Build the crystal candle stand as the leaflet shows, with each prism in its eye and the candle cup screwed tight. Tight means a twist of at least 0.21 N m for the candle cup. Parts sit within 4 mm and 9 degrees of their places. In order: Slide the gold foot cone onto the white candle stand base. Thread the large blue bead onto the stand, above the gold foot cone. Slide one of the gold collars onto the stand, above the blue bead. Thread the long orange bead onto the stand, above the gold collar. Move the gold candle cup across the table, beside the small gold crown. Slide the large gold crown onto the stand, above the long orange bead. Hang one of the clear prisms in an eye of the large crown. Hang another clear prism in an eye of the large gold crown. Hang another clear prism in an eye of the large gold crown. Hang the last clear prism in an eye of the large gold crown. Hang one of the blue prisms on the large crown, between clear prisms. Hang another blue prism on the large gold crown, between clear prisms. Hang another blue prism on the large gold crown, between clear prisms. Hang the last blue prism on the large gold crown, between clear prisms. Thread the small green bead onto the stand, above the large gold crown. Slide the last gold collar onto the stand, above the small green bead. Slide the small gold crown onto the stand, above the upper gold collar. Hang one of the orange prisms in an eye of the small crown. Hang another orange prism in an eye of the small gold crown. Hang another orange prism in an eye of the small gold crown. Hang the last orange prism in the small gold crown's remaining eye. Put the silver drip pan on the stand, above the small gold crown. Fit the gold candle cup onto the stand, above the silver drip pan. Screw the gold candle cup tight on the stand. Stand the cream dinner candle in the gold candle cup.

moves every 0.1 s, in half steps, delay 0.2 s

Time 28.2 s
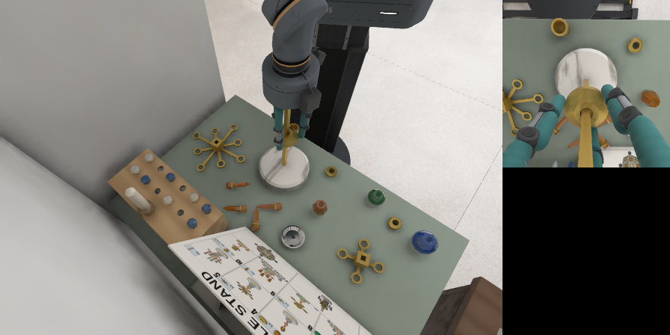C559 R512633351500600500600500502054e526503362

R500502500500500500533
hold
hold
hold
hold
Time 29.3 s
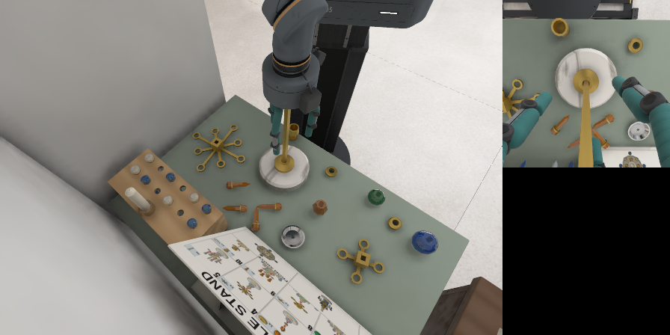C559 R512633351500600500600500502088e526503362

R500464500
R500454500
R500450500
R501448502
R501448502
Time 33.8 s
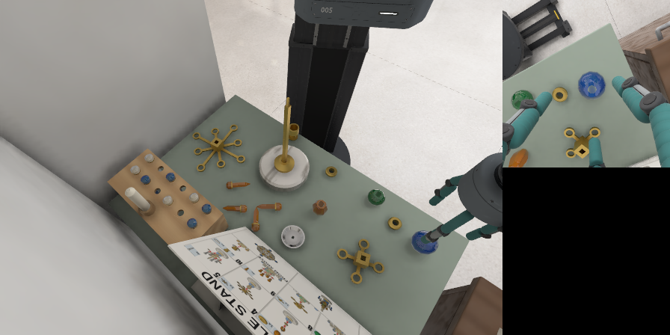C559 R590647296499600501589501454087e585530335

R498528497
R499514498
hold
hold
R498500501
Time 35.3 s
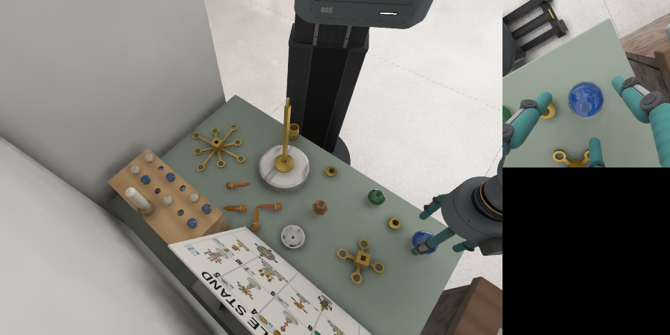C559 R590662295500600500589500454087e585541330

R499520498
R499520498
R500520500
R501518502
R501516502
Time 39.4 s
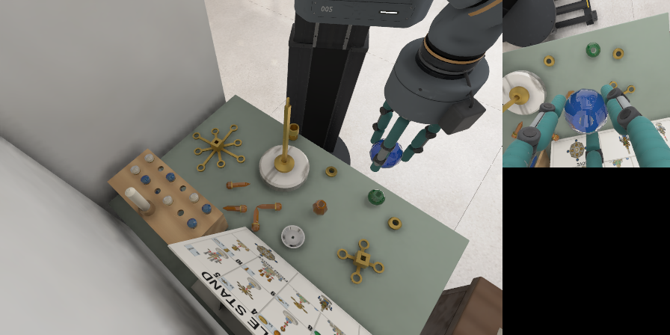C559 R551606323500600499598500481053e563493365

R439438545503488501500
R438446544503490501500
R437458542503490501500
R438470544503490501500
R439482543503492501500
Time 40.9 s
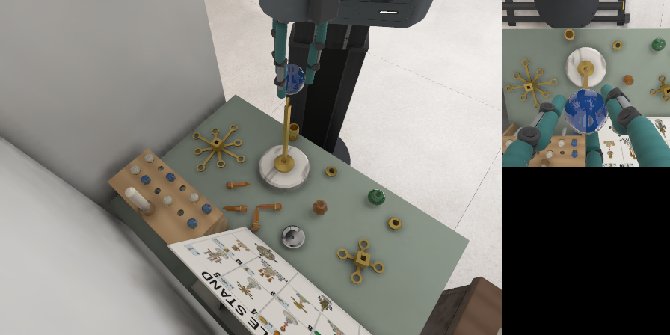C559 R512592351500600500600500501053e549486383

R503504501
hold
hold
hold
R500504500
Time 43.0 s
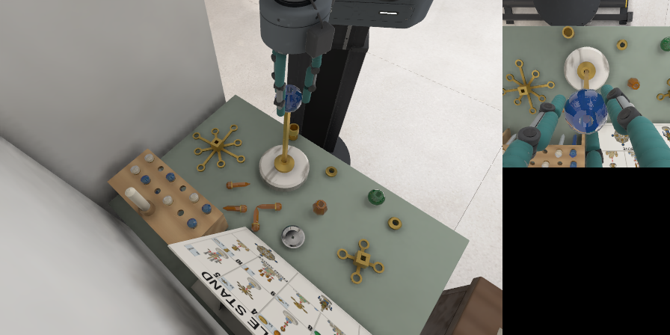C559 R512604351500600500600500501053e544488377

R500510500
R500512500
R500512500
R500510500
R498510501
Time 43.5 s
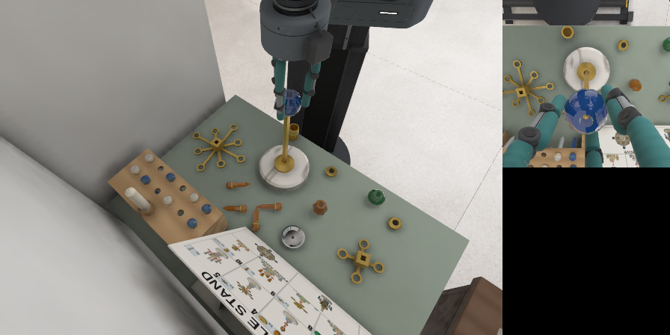C559 R512607351500600500600500501053e542489375

R499510503
R501510502
R501508502
R501508502
hold
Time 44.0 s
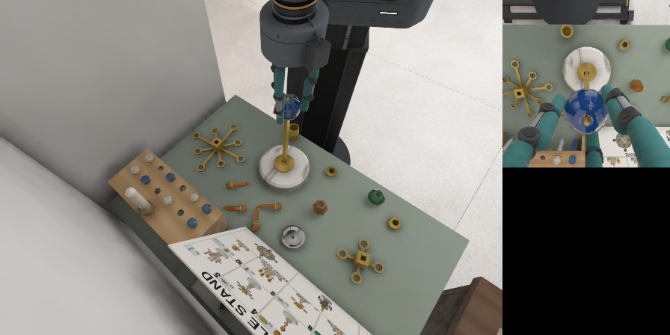C559 R512610351500600500600500501053e540490374

hold
hold
R501506502
R501512502
R501516502
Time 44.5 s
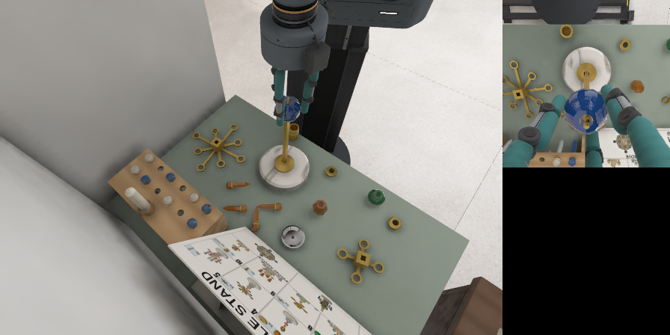C559 R512612351500600500600500501053e540491374

R501516502
R501518502
R501518502
R501520502
R501520502
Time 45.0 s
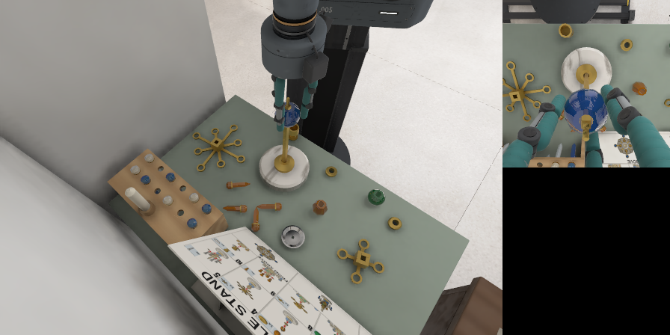C559 R512617351500600500600500501053e537493371

R501518502
R500518500
R500518500
R501518502
R501518502
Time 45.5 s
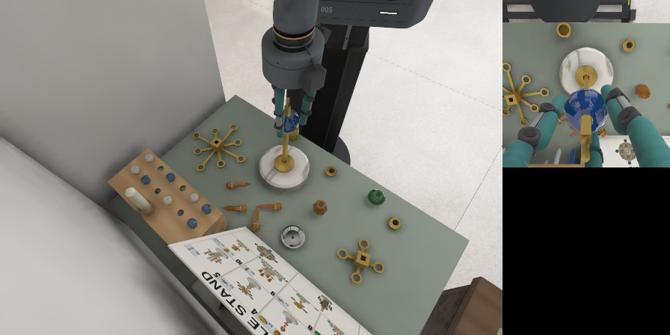C559 R512622351500600500600500501053e533496368

R501518502
R501518502
R501518502
R501518502
R501518502
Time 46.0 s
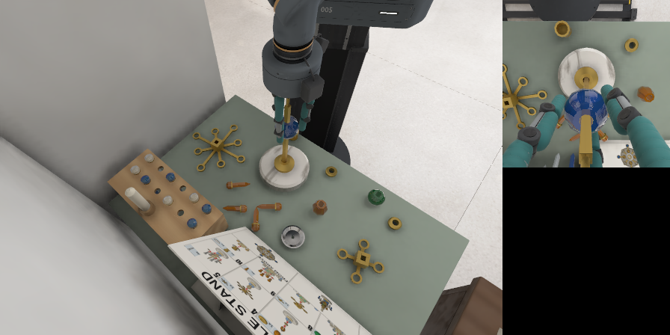C559 R512627351500600500600500501053e530499365

R501518502
R501516502
R501516502
R501514502e498514497
Re503510501
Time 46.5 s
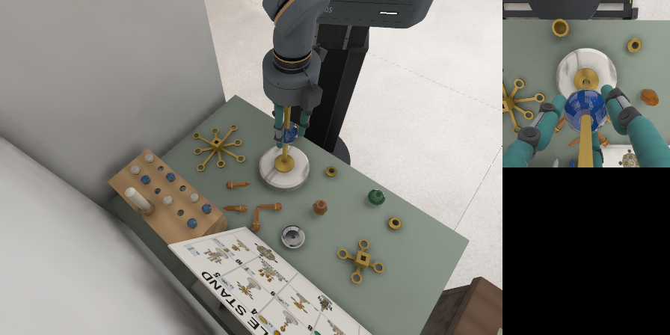C559 R512632351500600500600500502053e527502362

hold
hold
R501500502500500500514
R501500502500500500513
hold
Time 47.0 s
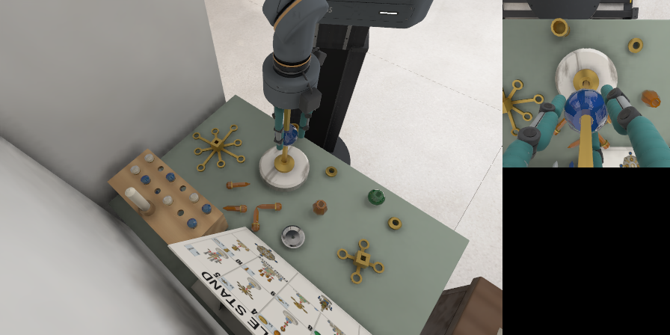C559 R512633351500600500600500501054e527503362

hold
hold
hold
R500494500
R500484500
R500472500
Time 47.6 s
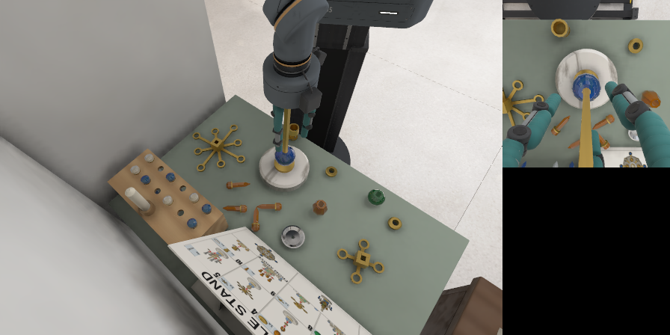C559 R512633351500600500600500501066e527503363

R500458500
R499450498
R499448498
R500448500
R500448500
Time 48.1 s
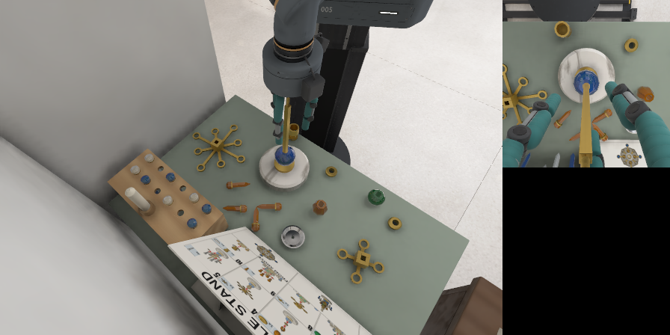C559 R512623351499600500600501501066e534496368

R498448501
R500448500
R500448500
R500448500
R500450500
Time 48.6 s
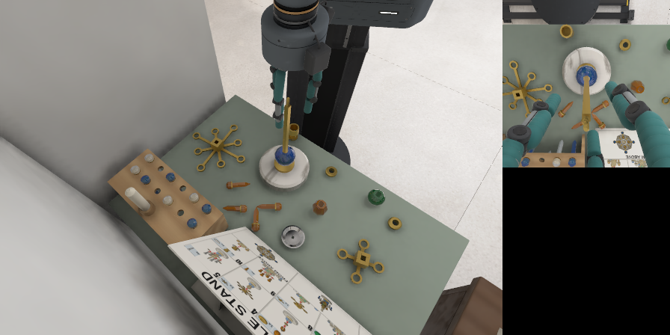C559 R512609351499600500600501502066e543489376

R498450501
R498454501
R499464498
R500480500
R500492500
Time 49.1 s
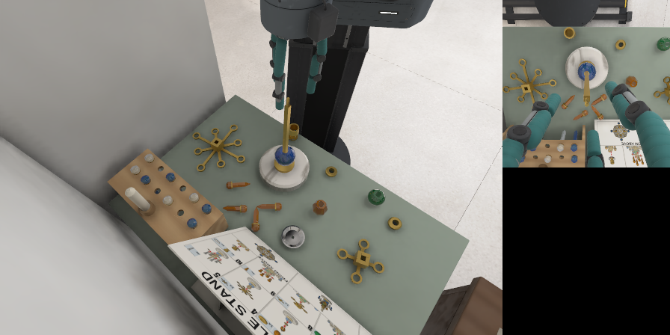C559 R512596351499600500600501501066e549487382

hold
hold
hold
R511500498
R523502496
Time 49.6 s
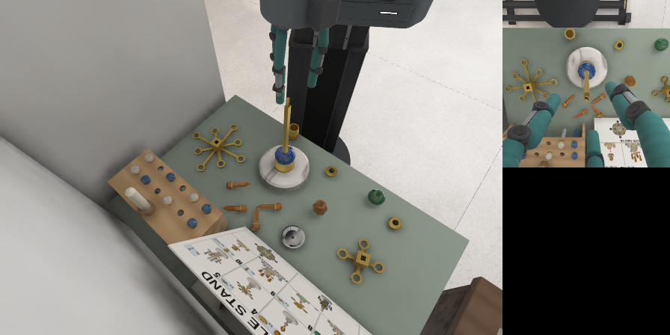C559 R512594351500600500600500501066e550486382

R547502493
R567502491
R578502491
R582504489
R580506490
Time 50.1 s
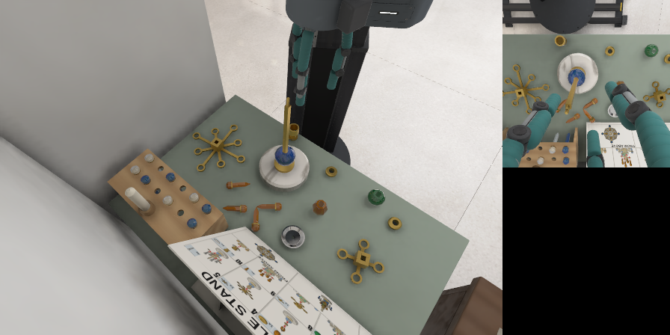C559 R526594349499600500600501501066e558486385

R576514490
R562530491
R545548494
R524558497e498516464
R508562498e493522460
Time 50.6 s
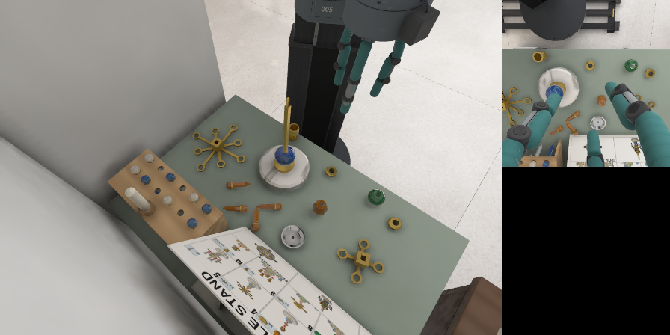C559 R544601347499600501600501501066e564486384

R503562501499500498500e486526460
R500562500e482528462
R498562501e479530461
R497562499e477532460
R499562498
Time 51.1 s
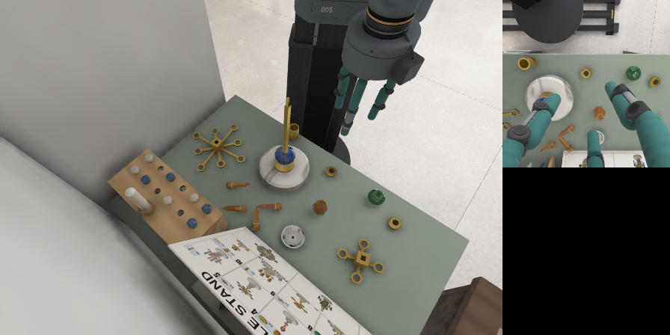C559 R545618347501600501600499501066e560494373

R500562500
R501562502
R501562502
R500562500
R500562500
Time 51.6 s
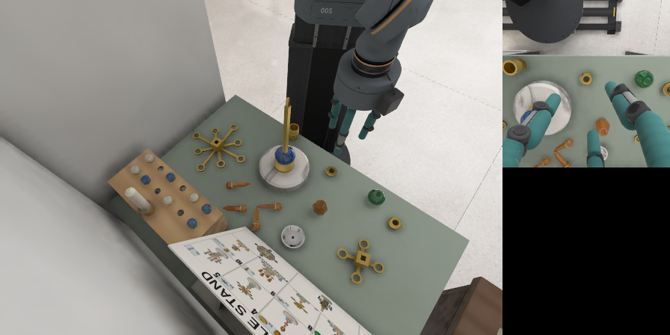C559 R545636347500600501600500501066e553505360

R500564500
R500564500
R500562500
R500558500
R500546500
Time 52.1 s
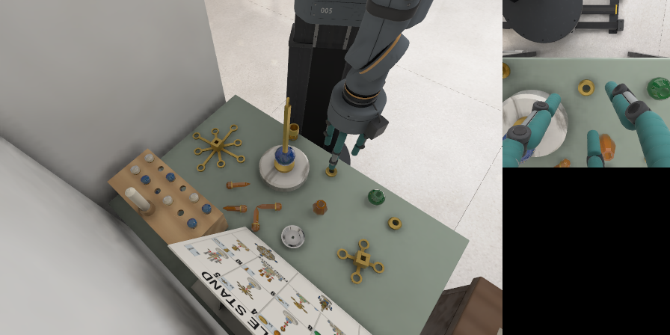C559 R545653347500600501600500501066e547520351

R500530500
R500514500
R500504500
hold
hold
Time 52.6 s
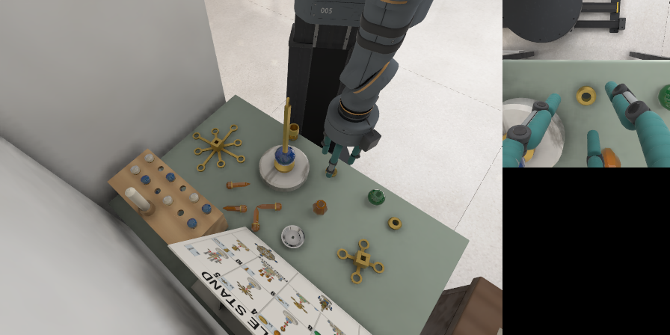C559 R545660347500600500600500501066e545528347

R500506500
R500510500
R500514500
R499514498
R500516500
R500516500
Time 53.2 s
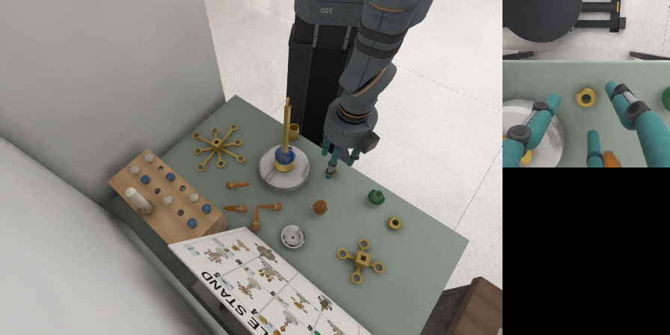C559 R545663347500600500600500501066e545530346

R500516500
R500516500
R500516500
R500516500
R500516500
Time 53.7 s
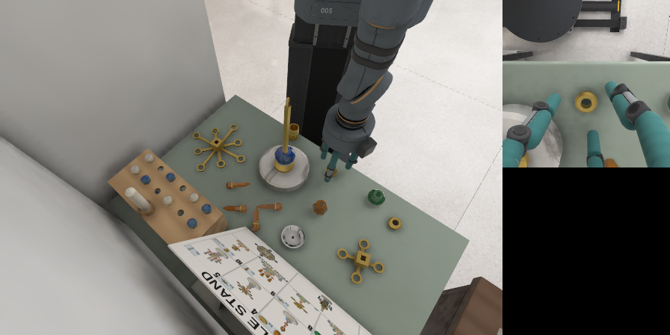C559 R545668347500600500600500501066e544535345

R499516498
R500514500
R498512501
hold
R500502500
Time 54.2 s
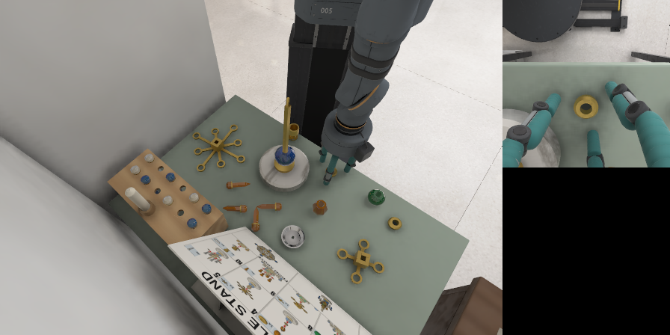C559 R545672347500600500600500501066e543539344

hold
R500500500500500500463
hold
hold
hold
hold
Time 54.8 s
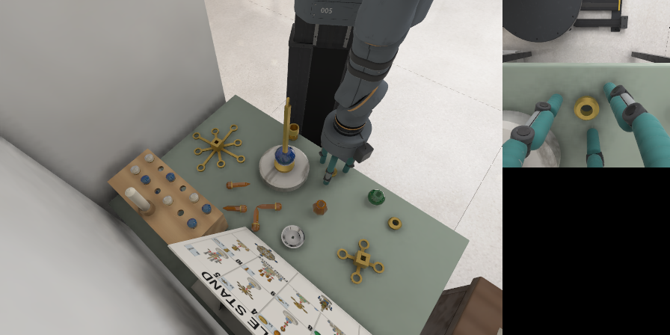C559 R545672347500600500600500501054e543539344

hold
hold
hold
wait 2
R500492500
R500482500
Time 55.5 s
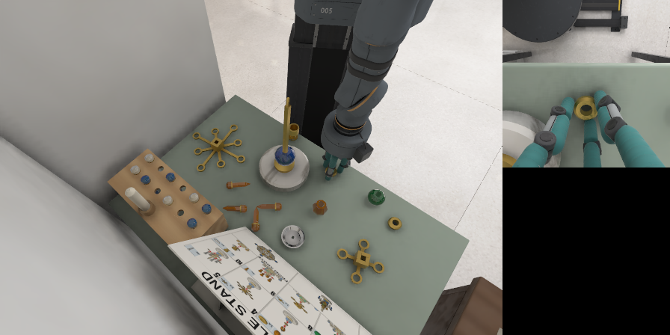C559 R545672347500600500600500501031e543539344

R500472500
R500468500
R500458500
R500446500
R500436500
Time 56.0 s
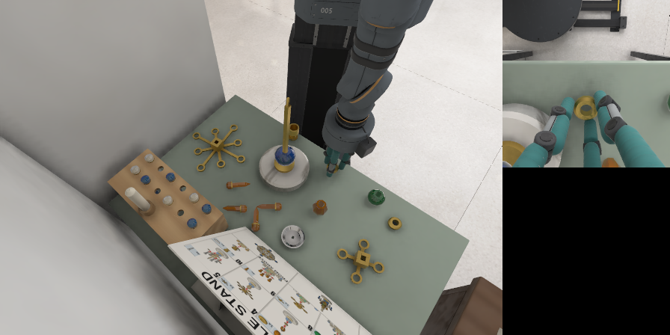C559 R545664347500600500600500501031e544531346

R497432499500500500500
R496430498
R497428499e522434541
R498428501e529440550
R498428501
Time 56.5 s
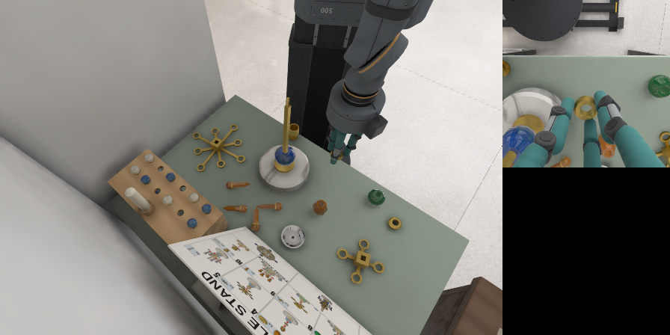C559 R544646347500600500600500501031e549513354

R498430501
R497430499
R497430499
R500428500
R500428500
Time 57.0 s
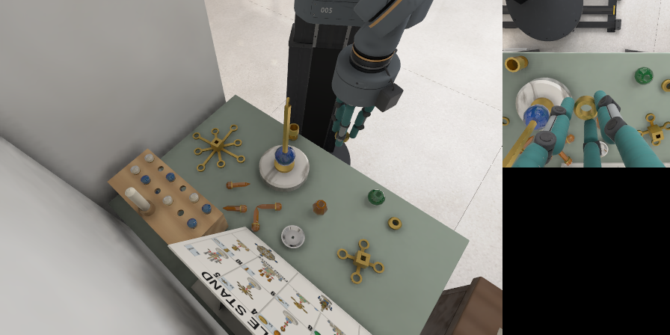C559 R543626347500600500600500501031e556498367

R497428499
R497428499
R497430499
R497430499
R495432499
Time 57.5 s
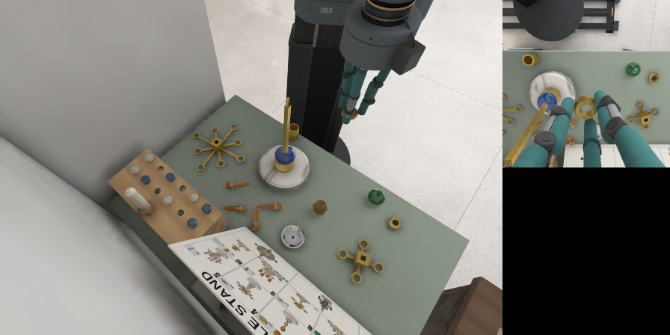C559 R543607347500600500600500501031e564489381

R481440499
R468450500
R454468504
R446484506
R444494507
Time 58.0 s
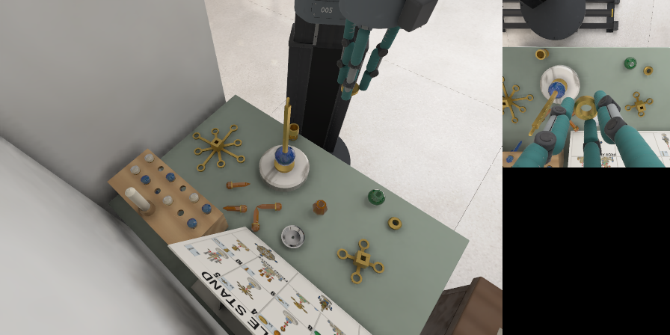C559 R537592348500600500600500501031e566486388

R446498506
R446500506
R446500506
R446500506
R448502507
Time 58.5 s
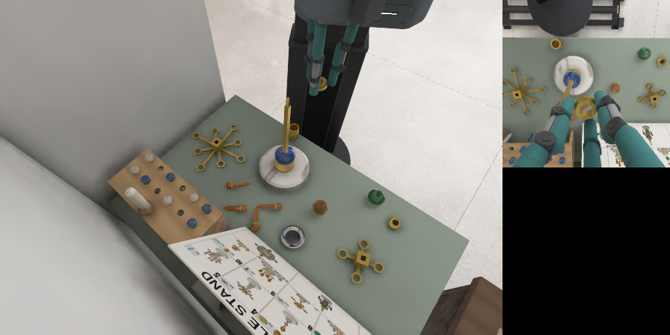C559 R522591349500600500600500501031e558487385

R458508504
R470514504
R483516503
R494516501
R500516500
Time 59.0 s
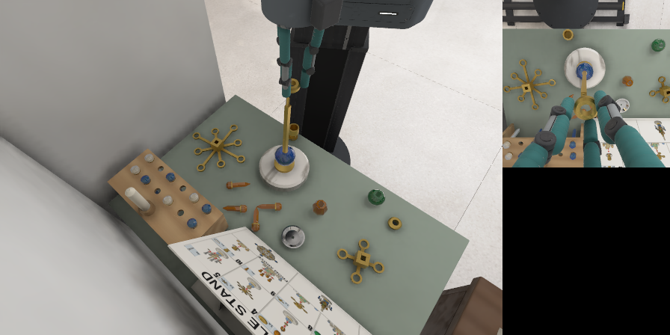C559 R512594351500600500600499501031e550488381

R501514502
R500508500
hold
hold
R500506500
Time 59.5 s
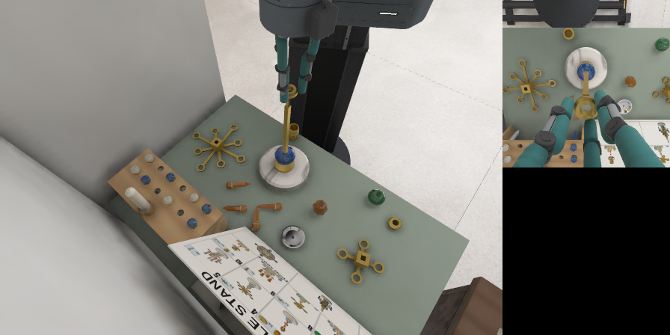C559 R512597351500600500600500501031e549488380

R500512500
R500516500
R501516502
R501516502
R500514500
R500512500
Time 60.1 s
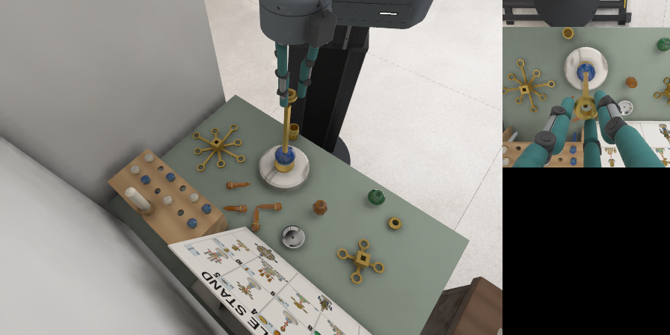C559 R512600351500600500600500501031e548489379

R500512500
R500510500
R501510502
R498510501
R500510500
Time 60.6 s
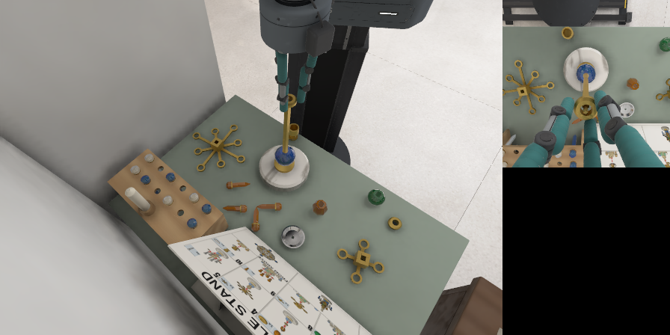C559 R512604351500600500600500501031e546490378

R500510500
R500510500
R500510500
R500512500
R500512500
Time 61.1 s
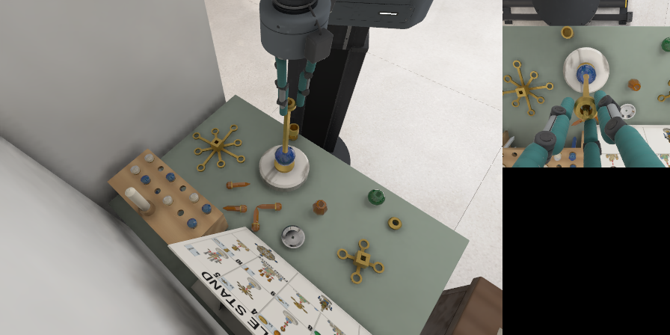C559 R512607351500600500600500501031e544491376

R500510500
R500508500
R500508500e502508499
hold
hold
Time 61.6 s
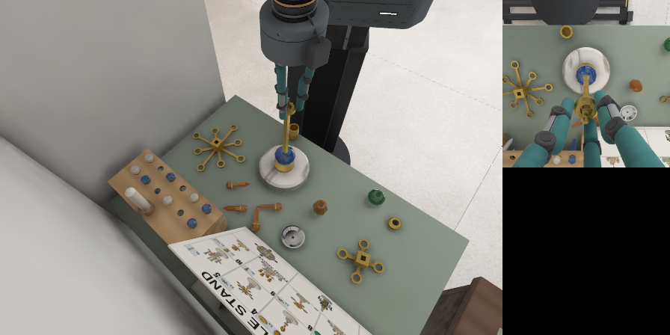C559 R512609351500600500600500501031e543492375

hold
R500500500
hold
R501508502
R500516500
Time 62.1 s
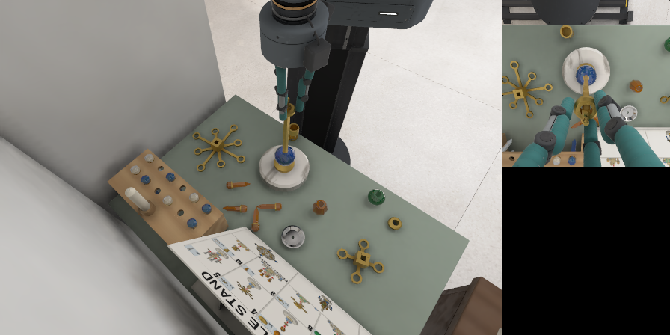C559 R512610351500600500600500501031e543492375

R500520500
R500520500
R500522500
R503522501
R501522502
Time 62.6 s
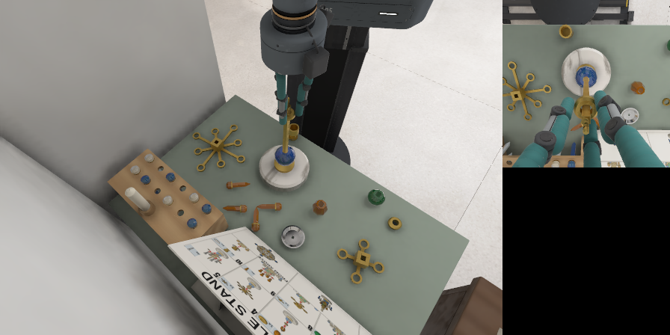C559 R512614351500600500600500501031e540495373

R501522502
R501522502
R501522502
R500522500
R500522500
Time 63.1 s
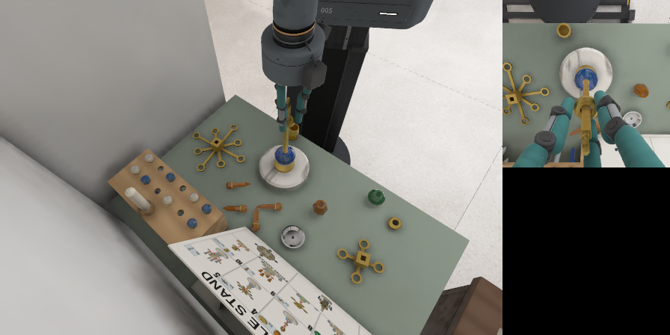C559 R512621351500600500600500501031e537497370

R501522502
R501522502
R501522502
R503522501
R501520502
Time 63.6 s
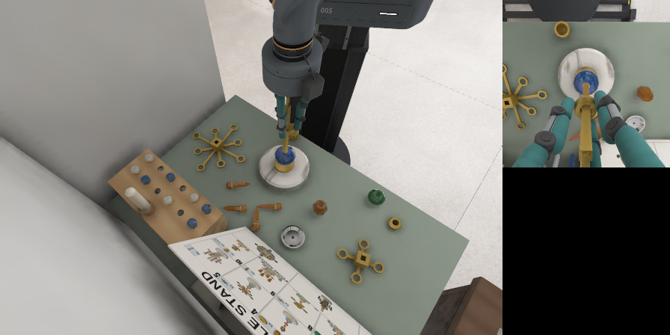C559 R512627351500600500600500501031e534501368

R501520502
R501520502
R501518502
hold
hold
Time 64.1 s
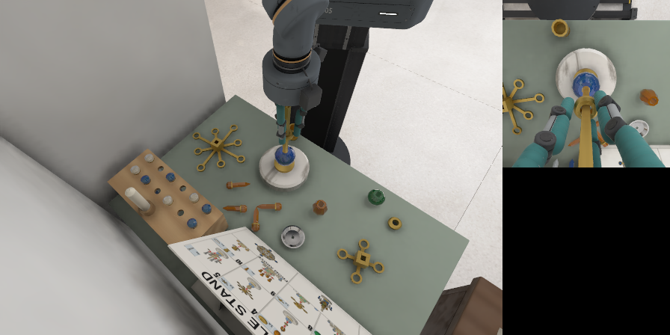C559 R512632351500600500600500501031e530505365

hold
R501500502500500500537
hold
hold
hold
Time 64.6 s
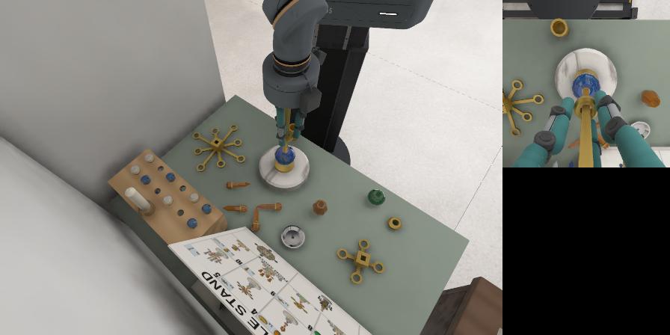C559 R512633351500600500600500501037e530505365

hold
hold
hold
hold
R499494498
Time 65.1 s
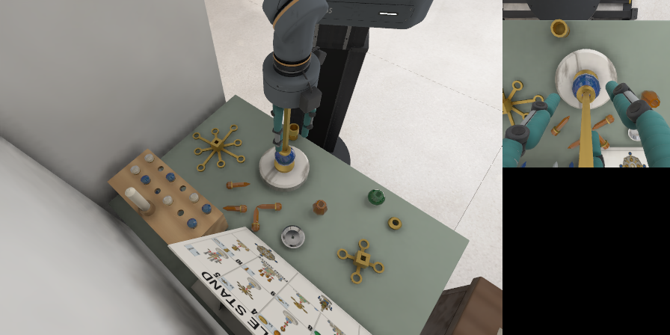C559 R512633351500600500600500501068e530505365

R499484498
R500472500
R503460501
R500452500
R500448500
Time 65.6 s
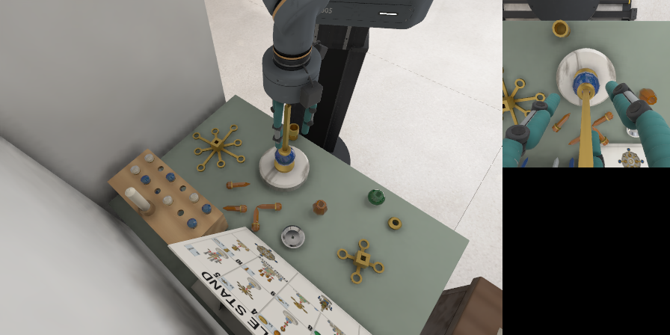C559 R512627351500600500600500501068e534501368

R500448500
R500450500
R498450501
R498450501
R500450500
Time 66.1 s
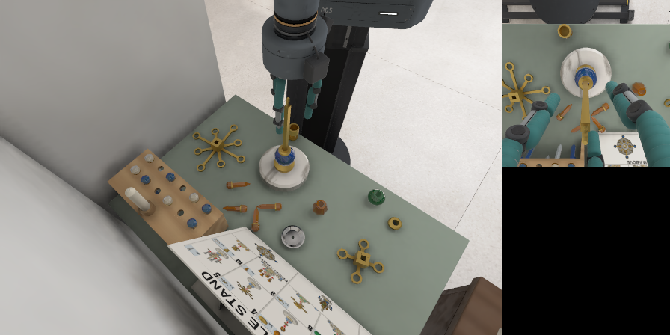C559 R512613351500600500600500501068e542493374

R499450498
R499450498
R499450498
R500456500
R500466500
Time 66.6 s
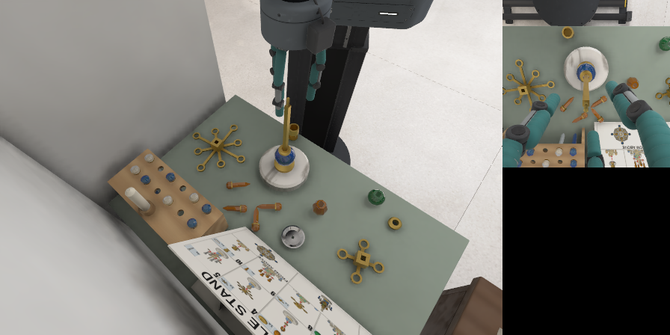C559 R512599351500600500600500501068e549489380

R500480500
hold
R500500500
hold
hold
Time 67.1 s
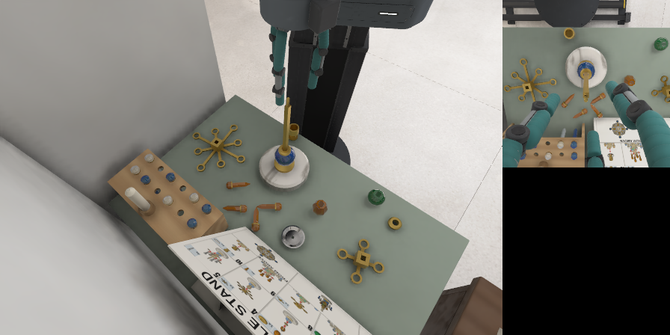C559 R512595351500600500600500501068e551488382

R505500492
R511502480
R523504461
R533504446
R540502434
R543504428
